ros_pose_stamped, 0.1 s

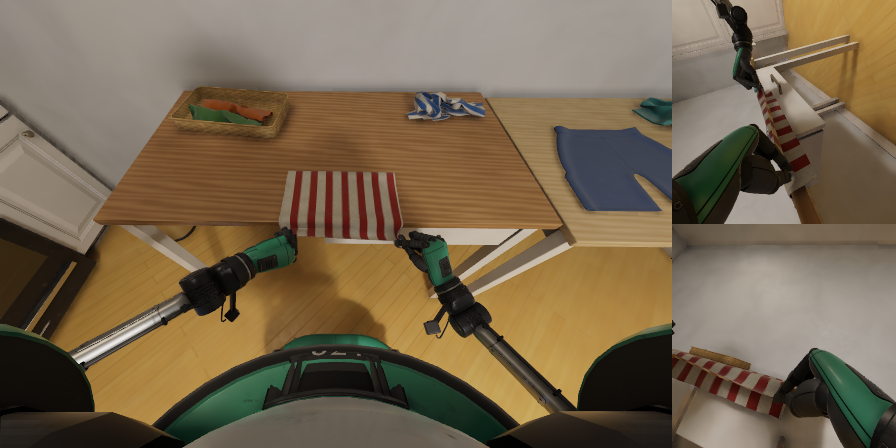R 383 -160 811, 71 57 -41, 50 0 86, 0, tips 8 50 121, 19 38 121, 6 45 63, -10 43 56, -22 42 51. L 393 125 815, 90 0 -44, 2 100 3, 0, tips 10 -40 125, 17 -50 125, 7 -45 63, -10 -43 56, -22 -41 51. Base. Head 0 52. Camera 117 0 1306, 53 0 -85, 0 -100 0
right_pose: {position: {x: 0.3831, y: -0.1599, z: 0.8111}, orientation: {x: 0.480, y: 0.689, z: 0.521, w: 0.152}}
right_gripper: {position: 0.0000}
right_thumb: {thumb_x: 0.0084, thumb_y: 0.0499, thumb_z: 0.1206}
right_index: {index_x: 0.0190, index_y: 0.0380, index_z: 0.1206}
right_middle: {middle_x: 0.0063, middle_y: 0.0447, middle_z: 0.0632}
right_ring: {ring_x: -0.0098, ring_y: 0.0431, ring_z: 0.0560}
right_little: {little_x: -0.0217, little_y: 0.0417, little_z: 0.0511}
left_pose: {position: {x: 0.3929, y: 0.1246, z: 0.8147}, orientation: {x: 0.017, y: 0.847, z: 0.009, w: 0.531}}
left_gripper: {position: 0.0000}
left_thumb: {thumb_x: 0.0100, thumb_y: -0.0404, thumb_z: 0.1246}
left_index: {index_x: 0.0168, index_y: -0.0499, index_z: 0.1252}
left_middle: {middle_x: 0.0067, middle_y: -0.0447, middle_z: 0.0630}
left_ring: {ring_x: -0.0101, ring_y: -0.0426, ring_z: 0.0559}
left_little: {little_x: -0.0218, little_y: -0.0415, little_z: 0.0510}
base: {forward: 0.0000, left: 0.0000, turn_left: 0.000}
head: {pan: -0.001, tilt: 0.906}

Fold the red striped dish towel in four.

right_pose: {position: {x: 0.3830, y: -0.1601, z: 0.8112}, orientation: {x: 0.480, y: 0.689, z: 0.521, w: 0.152}}
right_thumb: {thumb_x: 0.0154, thumb_y: 0.0419, thumb_z: 0.1236}
right_index: {index_x: 0.0170, index_y: 0.0490, index_z: 0.1246}
right_middle: {middle_x: 0.0063, middle_y: 0.0437, middle_z: 0.0662}
right_ring: {ring_x: -0.0099, ring_y: 0.0421, ring_z: 0.0580}
right_little: {little_x: -0.0220, little_y: 0.0417, little_z: 0.0514}
left_pose: {position: {x: 0.3929, y: 0.1248, z: 0.8146}, orientation: {x: 0.016, y: 0.847, z: 0.009, w: 0.531}}
left_gripper: {position: 0.0003}
left_thumb: {thumb_x: 0.0160, thumb_y: -0.0494, thumb_z: 0.1216}
left_index: {index_x: 0.0178, index_y: -0.0429, index_z: 0.1222}
left_middle: {middle_x: 0.0067, middle_y: -0.0447, middle_z: 0.0660}
left_ring: {ring_x: -0.0101, ring_y: -0.0416, ring_z: 0.0579}
left_little: {little_x: -0.0218, little_y: -0.0405, little_z: 0.0520}
base: {forward: -0.0001, left: 0.0000, turn_left: 0.000}
head: {pan: 0.000, tilt: 0.905}
